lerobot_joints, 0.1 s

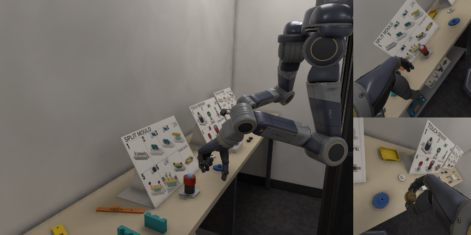R joints 89 40 -133 112 -7 -95 109, 334 -277 143, 0 0 -100, 49 -87 0, 32, tips 15 23 124, 24 69 125, 7 71 126, -10 43 56, -22 42 51. L joints -18 -4 42 110 35 -89 -59, 380 233 194, 1 0 -100, -77 64 0, 67, tips 15 -6 125, 24 -88 126, 6 -88 126, -10 -40 66, -22 -39 59. Torso joints 769. Base. Camera 341 1069 580, 19 -95 -23, -98 -19 0
{"right_j1.pos": 89.3, "right_j2.pos": 39.6, "right_j3.pos": -132.7, "right_j4.pos": 112.0, "right_j5.pos": -7.0, "right_j6.pos": -95.5, "right_j7.pos": 108.6, "right_grip.pos": 33, "right_thumb_x.pos": 14.6, "right_thumb_y.pos": 22.9, "right_thumb_z.pos": 124.0, "right_index_x.pos": 23.9, "right_index_y.pos": 68.9, "right_index_z.pos": 125.5, "right_middle_x.pos": 6.6, "right_middle_y.pos": 70.8, "right_middle_z.pos": 125.6, "right_ring_x.pos": -10.2, "right_ring_y.pos": 43.0, "right_ring_z.pos": 55.5, "right_little_x.pos": -22.0, "right_little_y.pos": 42.1, "right_little_z.pos": 50.6, "left_j1.pos": -17.9, "left_j2.pos": -3.8, "left_j3.pos": 42.2, "left_j4.pos": 110.4, "left_j5.pos": 35.4, "left_j6.pos": -88.8, "left_j7.pos": -58.6, "left_grip.pos": 69, "left_thumb_x.pos": 15.0, "left_thumb_y.pos": -6.2, "left_thumb_z.pos": 124.5, "left_index_x.pos": 23.7, "left_index_y.pos": -87.7, "left_index_z.pos": 125.6, "left_middle_x.pos": 5.9, "left_middle_y.pos": -88.1, "left_middle_z.pos": 125.6, "left_ring_x.pos": -10.0, "left_ring_y.pos": -40.2, "left_ring_z.pos": 66.0, "left_little_x.pos": -21.7, "left_little_y.pos": -38.8, "left_little_z.pos": 59.4, "t1.pos": 768.8, "forward.pos": 0.0, "left.pos": 0.0, "turn_left.pos": 0.0}

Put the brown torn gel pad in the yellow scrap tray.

{"right_j1.pos": 89.4, "right_j2.pos": 39.6, "right_j3.pos": -132.9, "right_j4.pos": 111.9, "right_j5.pos": -7.0, "right_j6.pos": -95.4, "right_j7.pos": 108.7, "right_grip.pos": 18, "right_thumb_x.pos": 16.9, "right_thumb_y.pos": 39.8, "right_thumb_z.pos": 120.0, "right_index_x.pos": 22.6, "right_index_y.pos": 59.3, "right_index_z.pos": 123.1, "right_middle_x.pos": 6.4, "right_middle_y.pos": 62.7, "right_middle_z.pos": 123.0, "right_ring_x.pos": -10.6, "right_ring_y.pos": 42.5, "right_ring_z.pos": 56.0, "right_little_x.pos": -21.5, "right_little_y.pos": 41.7, "right_little_z.pos": 51.0, "left_j1.pos": -17.9, "left_j2.pos": -3.8, "left_j3.pos": 42.2, "left_j4.pos": 110.4, "left_j5.pos": 35.4, "left_j6.pos": -88.8, "left_j7.pos": -58.7, "left_grip.pos": 69, "left_thumb_x.pos": 14.9, "left_thumb_y.pos": -6.5, "left_thumb_z.pos": 124.5, "left_index_x.pos": 23.8, "left_index_y.pos": -87.7, "left_index_z.pos": 125.6, "left_middle_x.pos": 5.9, "left_middle_y.pos": -87.9, "left_middle_z.pos": 125.6, "left_ring_x.pos": -10.0, "left_ring_y.pos": -40.1, "left_ring_z.pos": 65.8, "left_little_x.pos": -21.5, "left_little_y.pos": -38.8, "left_little_z.pos": 59.4, "t1.pos": 768.8, "forward.pos": -0.1, "left.pos": -0.5, "turn_left.pos": 0.2}
